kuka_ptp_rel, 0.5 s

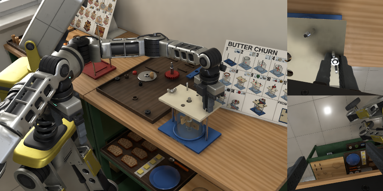R joints 117 57 -71 131 -49 109 -162, 250 -198 332, 0 0 -100, -91 41 0, 110. L joints 86 28 -74 63 80 -101 -93, 570 204 179, 0 0 -100, 81 -59 0, 15. Torso joints 444. Base. Camera 756 -806 970, -33 75 -58, 93 35 -7

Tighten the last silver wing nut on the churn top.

R: PTP_REL {A1 -0.05, A2 -0.10, A3 -0.06, A4 -0.10, A5 -0.09, A6 0.00, A7 -0.03}
L: PTP_REL {A1 -0.01, A2 -0.31, A3 -0.08, A4 -1.04, A5 0.18, A6 0.07, A7 -16.31}
L: GRIP(0.0)
